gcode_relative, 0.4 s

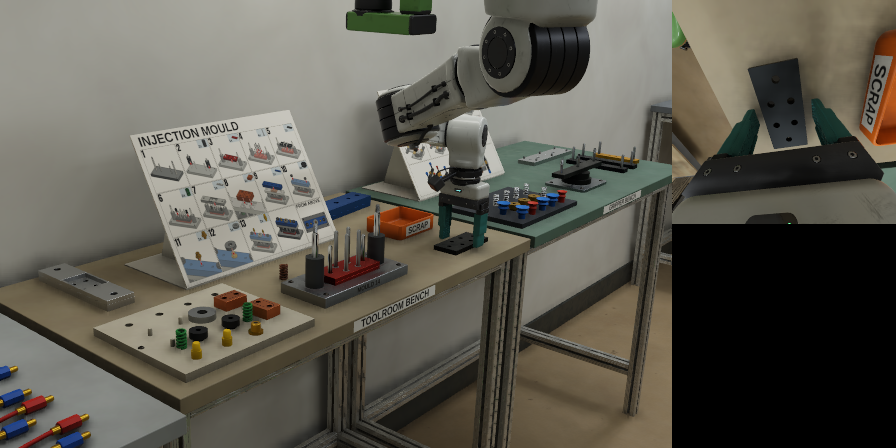R 708 -467 20, 0 0 -100, 100 1 0, 74. Base. Camera -195 997 570, 62 -72 -30, -75 -66 2

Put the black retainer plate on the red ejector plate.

G91 G1 X-0.1 Y0.0 Z-4.7 A0.1 B0.1 C0.1 S47.1
